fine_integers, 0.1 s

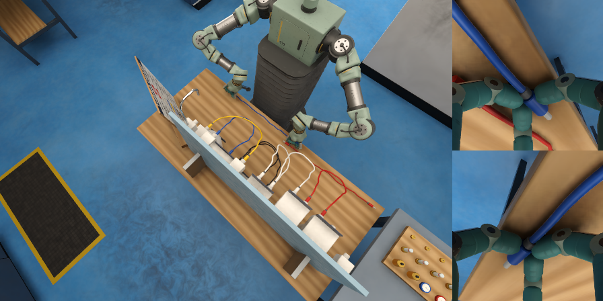R 309 -224 1, 6 -29 -95, 100 -2 7, 9, tips 0 -15 132, 9 8 129, -5 9 129. L 317 322 -1, 7 20 -98, -100 2 -7, 9, tips 0 15 130, 9 -7 129, -5 -9 129. Base. Camera 913 394 1301, -20 -26 -94, -68 73 -5
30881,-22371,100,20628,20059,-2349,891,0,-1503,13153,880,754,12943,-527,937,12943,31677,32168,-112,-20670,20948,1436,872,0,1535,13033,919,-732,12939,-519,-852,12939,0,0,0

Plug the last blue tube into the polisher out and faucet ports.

30872,-22432,946,20621,20053,-2392,0,0,-113,12343,-317,-147,11986,306,-167,12023,31786,32268,702,-20669,20917,1436,0,0,428,12401,-266,179,12011,360,234,11921,4,-2,-2
